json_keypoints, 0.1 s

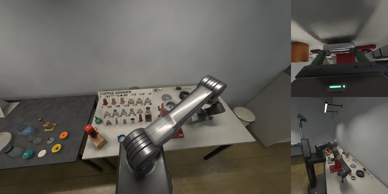R 366 -424 40, 13 75 -65, -99 16 0, 89. Base. Camera -89 -11 816, 69 -6 -73, -9 -100 0
{"arm": {"points": [351.2, -514.8, 117.4, 420.4, -433.5, 39.9, 312.5, -415.5, 39.7]}, "base": [0.0, 0.0, 0.000]}

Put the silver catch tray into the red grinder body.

{"arm": {"points": [334.9, -514.6, 146.4, 406.5, -436.7, 69.0, 303.0, -413.8, 68.9]}, "base": [-0.1, -0.1, 0.000]}
